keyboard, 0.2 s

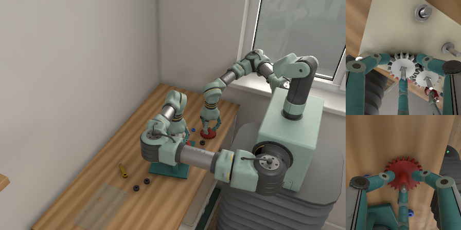R 183 1121 1221, 0 100 0, 58 0 -82, 36, tips 0 -26 147, 22 13 146, -22 13 147. L 11 1029 1027, 0 100 0, -71 0 70, 54, tips 0 35 147, 30 -17 147, -31 -18 146. Base. Camera 2039, 0 64 77, 100 0 0

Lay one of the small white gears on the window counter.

R> x1 L> r2 x15 thumb 0 -2 0 middle 1 0 0
